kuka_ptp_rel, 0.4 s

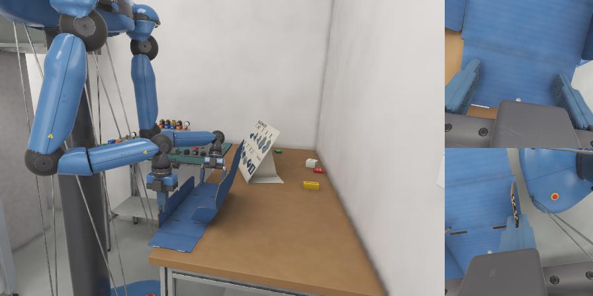R joints -32 -26 124 0 -98 129, 246 -113 66, 1 -1 -100, -99 11 -1, 2. L joints 23 -4 94 22 -102 -116, 374 248 20, -4 -42 -91, -99 10 0, 93. Torso joints 809. Base. Camera 513 -944 507, -8 96 -25, 100 9 3

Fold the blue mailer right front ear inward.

R: PTP_REL {A1 -0.70, A2 -0.37, A3 0.13, A4 0.00, A5 0.25, A6 0.70}
R: GRIP(0.0)
L: PTP_REL {A1 0.28, A2 -0.40, A3 1.07, A4 -0.06, A5 -0.66, A6 -0.06}
L: GRIP(93.8)
